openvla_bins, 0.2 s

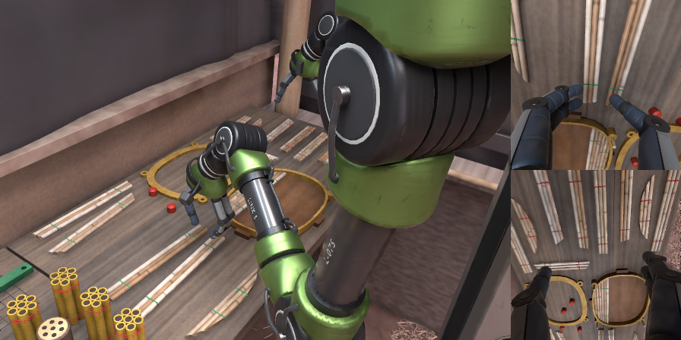R 129 -186 1283, -5 85 52, 85 31 -42, 126, tips 0 -75 146, 12 74 147, -12 74 147. L -105 115 963, -8 84 54, -85 -34 40, 38, tips 0 28 146, 12 -27 147, -12 -27 147. Base. Camera 675, 5 -85 -53

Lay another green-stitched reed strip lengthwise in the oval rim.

128 128 128 128 128 128 255 128 128 128 128 128 128 128 128 128 113 145 106 126 128 126 76 128 128 128 128 128 128 128 128 128 128 128 128
